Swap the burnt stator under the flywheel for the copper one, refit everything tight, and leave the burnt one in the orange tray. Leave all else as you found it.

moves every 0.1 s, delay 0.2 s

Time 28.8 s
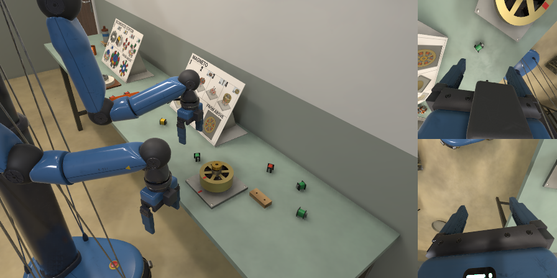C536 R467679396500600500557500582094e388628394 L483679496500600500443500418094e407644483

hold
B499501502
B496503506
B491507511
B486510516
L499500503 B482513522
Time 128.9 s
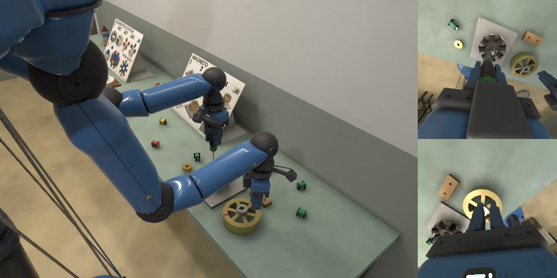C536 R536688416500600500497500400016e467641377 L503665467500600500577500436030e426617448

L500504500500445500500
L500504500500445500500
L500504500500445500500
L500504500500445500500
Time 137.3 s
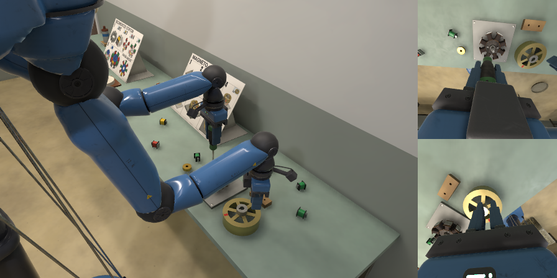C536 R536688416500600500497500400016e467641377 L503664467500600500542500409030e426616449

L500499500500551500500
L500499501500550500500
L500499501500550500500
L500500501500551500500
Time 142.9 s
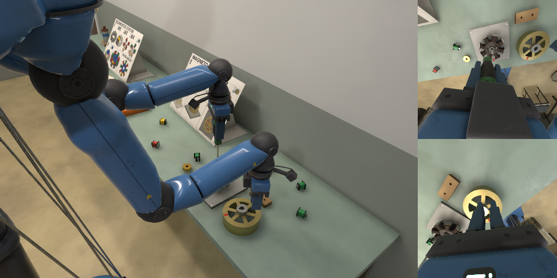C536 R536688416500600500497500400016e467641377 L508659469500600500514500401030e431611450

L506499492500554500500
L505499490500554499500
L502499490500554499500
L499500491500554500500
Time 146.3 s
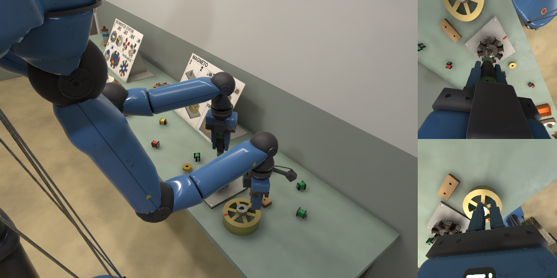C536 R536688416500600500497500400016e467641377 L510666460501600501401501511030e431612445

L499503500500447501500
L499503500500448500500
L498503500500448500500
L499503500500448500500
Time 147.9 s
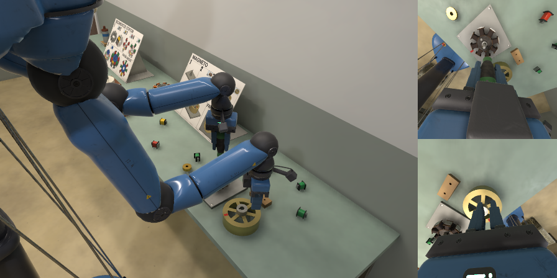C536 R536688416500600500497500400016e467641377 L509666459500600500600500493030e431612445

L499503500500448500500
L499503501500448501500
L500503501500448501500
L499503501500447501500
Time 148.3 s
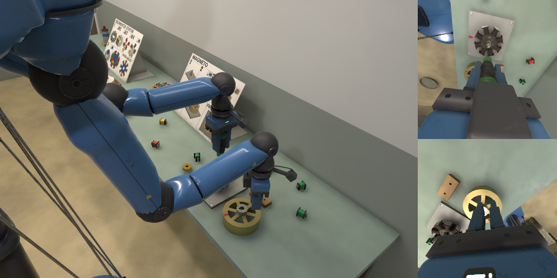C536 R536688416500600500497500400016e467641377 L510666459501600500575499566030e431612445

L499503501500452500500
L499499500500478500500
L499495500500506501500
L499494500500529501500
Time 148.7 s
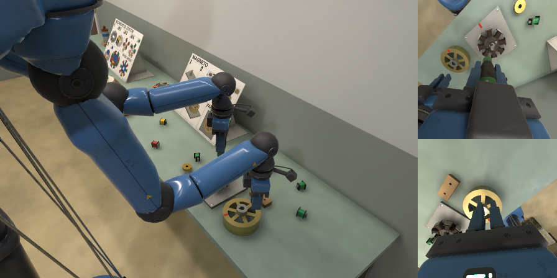C536 R536688416500600500497500400016e467641377 L510666459501600500515500599030e431612445

L499496499500544500500
L499499499500550500500
L500499499500550500500
L500499500500550500500
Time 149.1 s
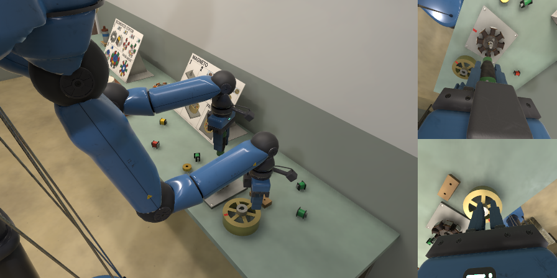C536 R536688416500600500497500400016e467641377 L510664459500600500560500580030e431612445

L500500500500551500500
L499500500500550500500
L499499500500550500500
L499499500500551500500
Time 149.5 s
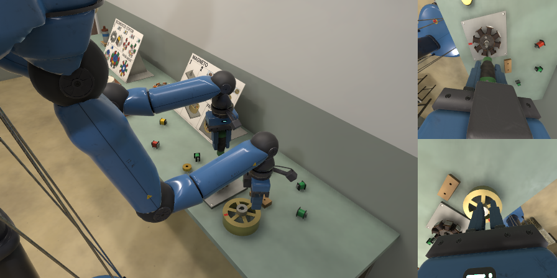C536 R536688416500600500497500400016e467641377 L510664459500600500599500516030e431612445

L499499500500551500500
L499500500500550501500
L499500501500550501500
L499499501500551500500
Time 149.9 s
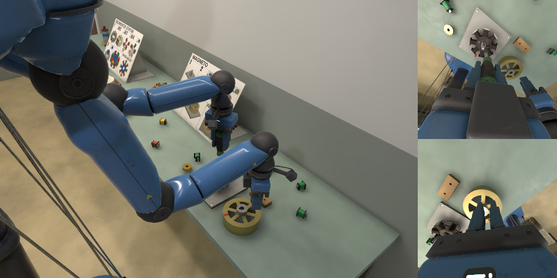C536 R536688416500600500497500400016e467641377 L509664459500600500581500442030e431612445

L499499501500550500500
L499499500500550500500
L500499500500551500500
L500500500500551500500
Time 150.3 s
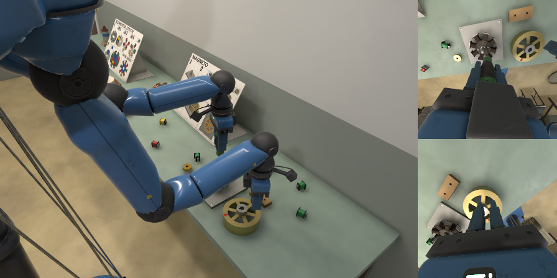C536 R536688416500600500497500400016e467641377 L509664460500600500518500402030e431612445

L500500501500550500500
L500499501500550500500
L500499500500550500500
L500499500500551500500
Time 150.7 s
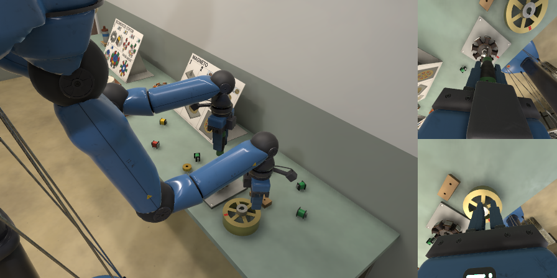C536 R536688416500600500497500400016e467641377 L509664460500600500444500417030e431612446

L501500500500551500500
L501500500500550500500
L500500500500548500500
L500503499500537500500
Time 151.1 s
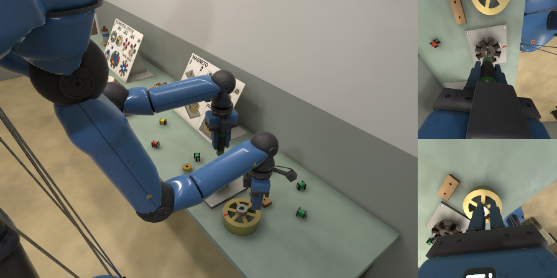C536 R536688416500600500497500400016e467641377 L510664460500600500402500480030e431612446

L500507499500523500500
L500505500500511499500
L499503500500504500500
hold
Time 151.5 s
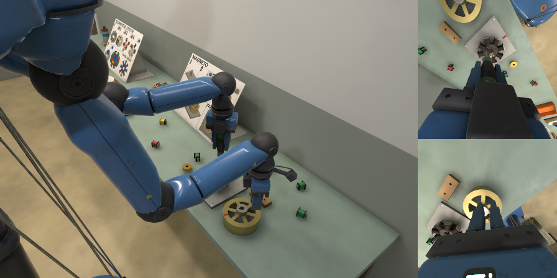C536 R536688416500600500497500400016e467641377 L510666460500600500404500528030e431611445

hold
L499503500500476500500
L499503501500454500500
L498503501500446500500
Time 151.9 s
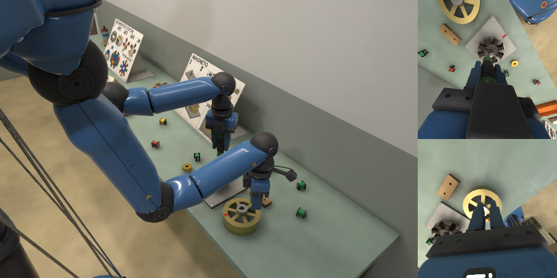C536 R536688416500600500497500400016e467641377 L510666460500600500403500525030e431612445

L498503500500445500500
L498503500500445500500
L499503500500446500500
L499503500500445501500
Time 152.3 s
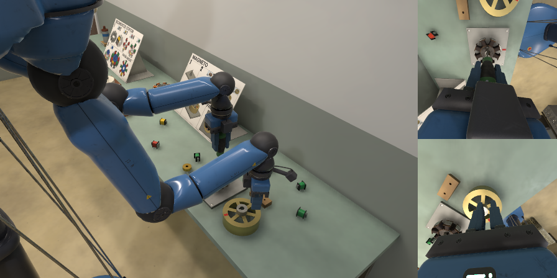C536 R536688416500600500497500400016e467641377 L509666460501600500415501448030e431612445

L499503500500445501500
L499503500500445500500
L499503500500445500500
L499503500500445500500
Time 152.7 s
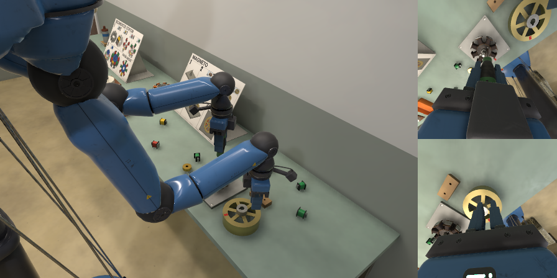C536 R536688416500600500497500400016e467641377 L509666460500600500480500402030e431612445

L499503500500445501500
L499503500500445501500
L499503500500445501500
L499503500500445501500
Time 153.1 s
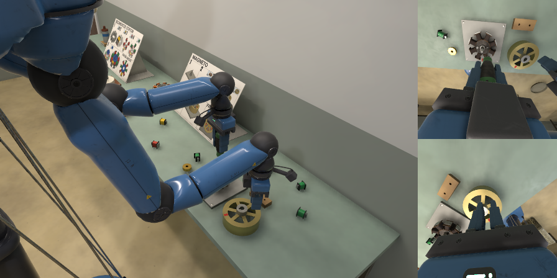C536 R536688416500600500497500400016e467641377 L509666459500600500558500419030e431612445

L499503500500445501500
L499503500500446501500
L500503500500446501500
L500503500500445501500
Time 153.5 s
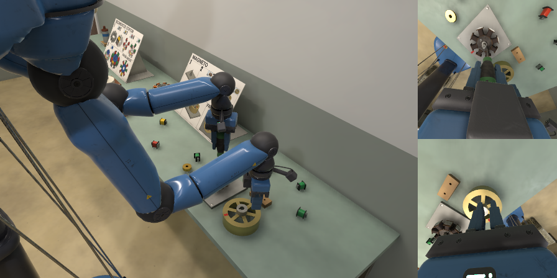C536 R536688416500600500497500400016e467641377 L509666459500600500599500487030e431612445

L499503500500445500500
L499503500500445500500
L499503501500445501500
L499503501500445501500
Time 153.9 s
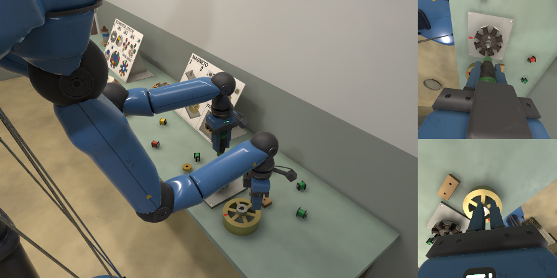C536 R536688416500600500497500400016e467641377 L510666459501600500578500563030e431612445

L499503501500450500500
L499499500500475500500
L499495500500504501500
L499495500500529501500
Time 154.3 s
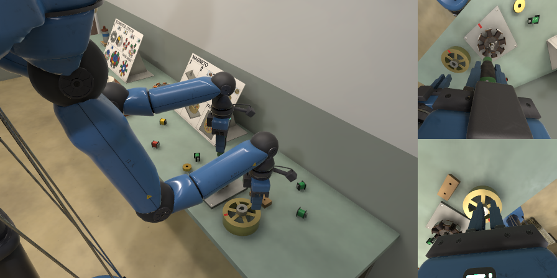C536 R536688416500600500497500400016e467641377 L510666459501600500516500599030e431612445

L500497499500544500500
L499499499500549500500
L499499499500550500500
L499499500500550500500
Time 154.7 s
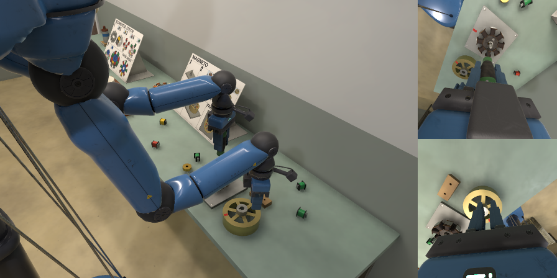C536 R536688416500600500497500400016e467641377 L510664459500600500560500580030e431612445

L499500500500551500500
L499500500500550500500
L499499500500550500500
L499499500500551500500
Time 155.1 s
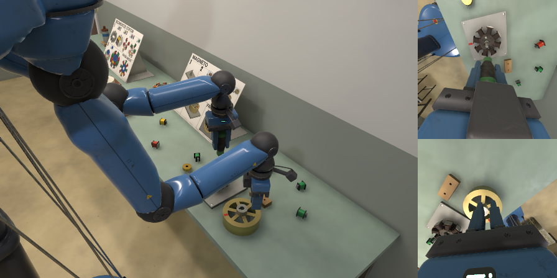C536 R536688416500600500497500400016e467641377 L509664459500600500599500515030e431612445

L499500500500551500500
L499499500500550500500
L500499500500550500500
L500499500500551501500
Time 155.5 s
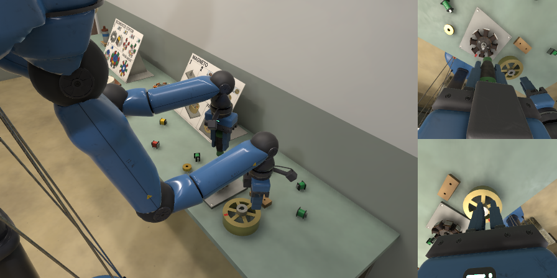C536 R536688416500600500497500400016e467641377 L509664459500600500582500442030e430613445

L499499501500551500500
L499500501500550500500
L499500501500550500500
L500499500500551500500
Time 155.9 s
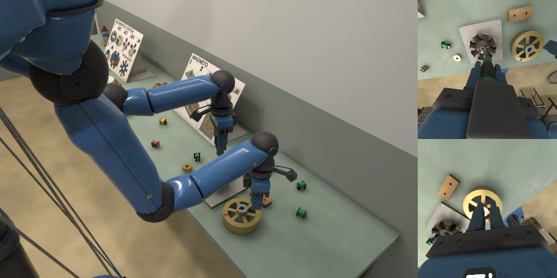C536 R536688416500600500497500400016e467641377 L509664460500600500518500402030e431612445

L500499500500551500500
L501499500500550500500
L501500500500550500500
L500500500500550500500
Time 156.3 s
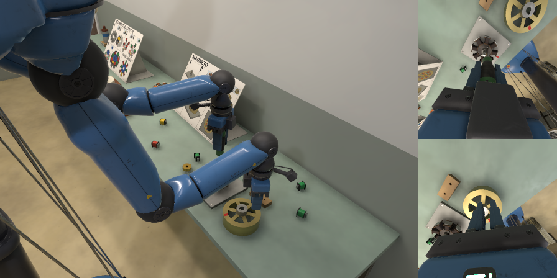C536 R536688416500600500497500400016e467641377 L509664460500600500444500417030e431612446

L500499500500550500500
L500499500500551499500
L501500500500548499500
L500504500500537500500
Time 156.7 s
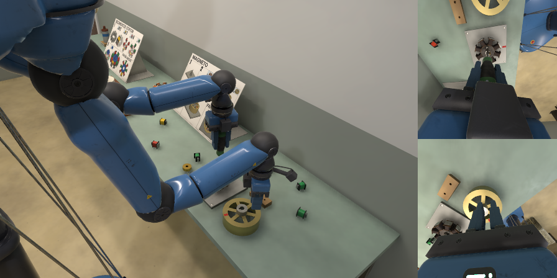C536 R536688416500600500497500400016e467641377 L510664460500600500401500490030e431612446

L500507500500523500500
L500505500500511500500
hold
hold
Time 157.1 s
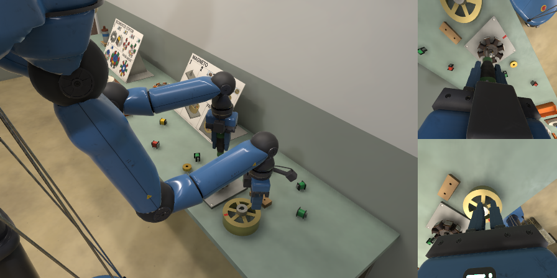C536 R536688416500600500497500400016e467641377 L510666460500600500404500528030e431612446

hold
L499503500500477500500
L498503500500454500500
L498503500500446500500
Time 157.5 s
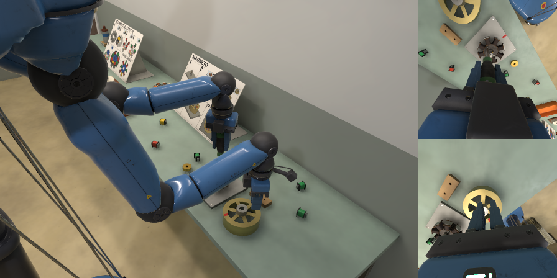C536 R536688416500600500497500400016e467641377 L510666460500600500403500525030e431611446

L498504500500446500500
L499504500500445501500
L499504500500445501500
L499504500500445501500
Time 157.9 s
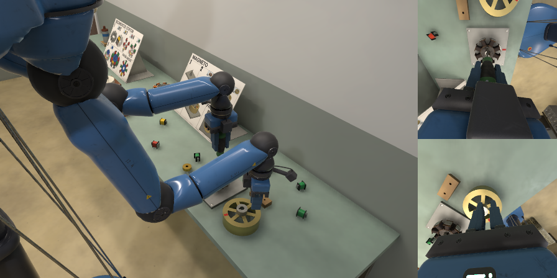C536 R536688416500600500497500400016e467641377 L509665460501600500415501448030e431612446

L499504500500445500500
L499504500500445500500
L499504500500445500500
L499503500500445501500
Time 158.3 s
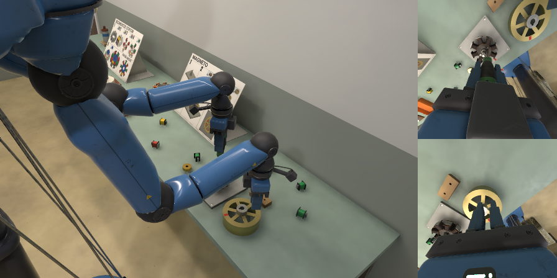C536 R536688416500600500497500400016e467641377 L509665460500600500480500402030e431612445

L499503499500445501500
L499503499500445501500
L499503500500445500500
L499503500500445500500
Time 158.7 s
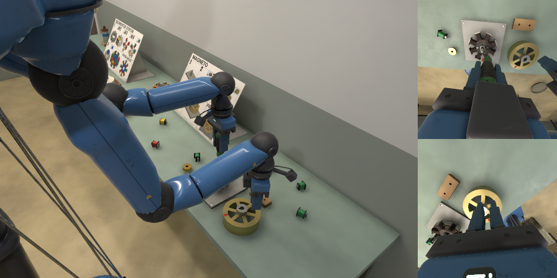C536 R536688416500600500497500400016e467641377 L509665459500600500558500418030e431612445

L499503500500445500500
L500503500500445501500
L500503500500445501500
L500503500500445501500
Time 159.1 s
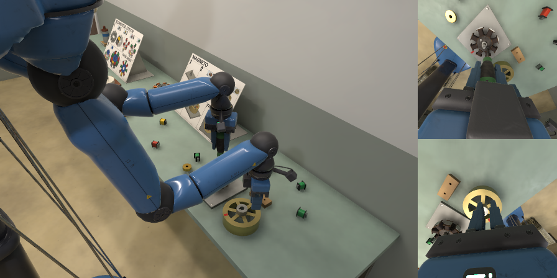C536 R536688416500600500497500400016e467641377 L509665459501600500599499487030e431612445

L499503500500445500500
L499503501500445500500
L499503501500446500500
L499503501500445500500
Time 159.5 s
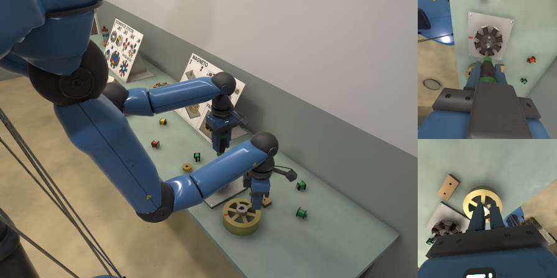C536 R536688416500600500497500400016e467641377 L510665459500600500577500564030e431612445

L499503500500450500500
L499499500500476501500
L499495500500505501500
L499495500500529501500
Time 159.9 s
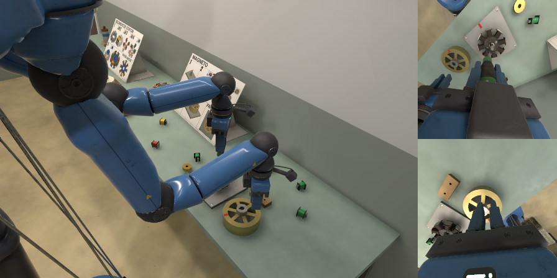C536 R536688416500600500497500400016e467641377 L510665459501600500516500599030e431612445

L500496499500543500500
L499498499500549500500
L499499499500550500500
L499500500500550500500
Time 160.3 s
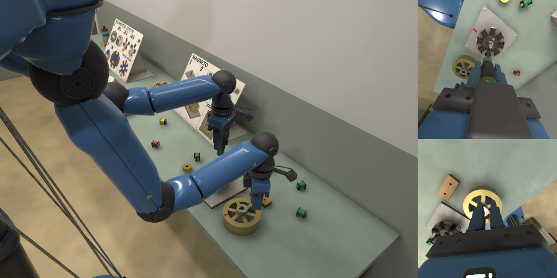C536 R536688416500600500497500400016e467641377 L510664459500600500560500580030e431612445

L499500500500551500500
L499500500500551500500
L499500500500550500500
L499499500500550500500
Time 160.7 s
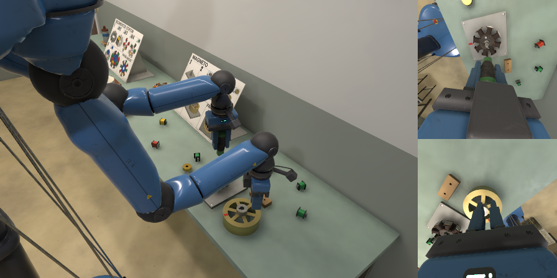C536 R536688416500600500497500400016e467641377 L509664459500600500599500515030e431612445

L499499500500551500500
L499499500500551501500
L499500501500550501500
L500499501500550500500
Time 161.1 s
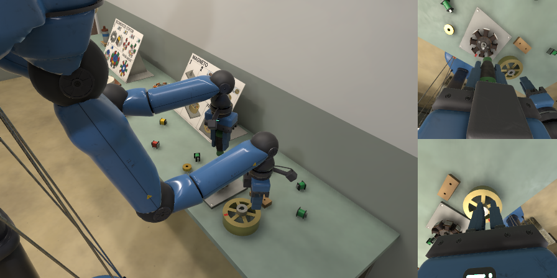C536 R536688416500600500497500400016e467641377 L509664459500600500581500442030e430613445

L500499500500551500500
L500499500500551500500
L500500501500550500500
L500500501500550500500
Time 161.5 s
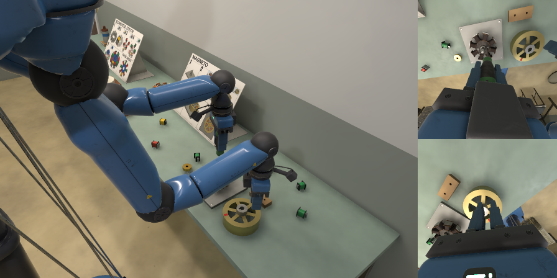C536 R536688416500600500497500400016e467641377 L509664460500600500518500402030e431612445

L500499500500551500500
L500499500500551500500
L500499500500550500500
L500500500500550500500
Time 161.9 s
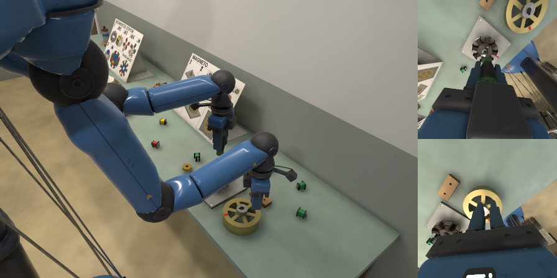C536 R536688416500600500497500400016e467641377 L509664460500600500436500423030e431612445

L500500500500551500500
L500499500500551500500
L501500500500548500500
L501504500500537500500
